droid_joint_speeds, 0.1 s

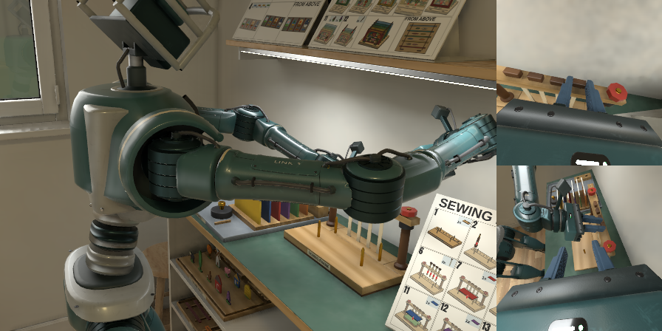R joints 90 43 -80 62 137 -85 -76, 563 -185 299, -7 79 -60, 99 10 1, 47. L joints 83 1 -99 78 21 -81 96, 621 -53 192, 89 9 -45, 10 -99 -1, 25. Torso joints 444. Base. Camera -128 -950 615, 37 88 -30, 92 -38 2

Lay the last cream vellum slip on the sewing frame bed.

[-0.01, -0.01, 0.00, -0.03, 0.00, -0.01, -0.02, 0.57, -0.01, -0.01, 0.00, -0.03, 0.00, 0.01, -0.01, 1.00, 0.001, 0.000, 0.000, 0.00]
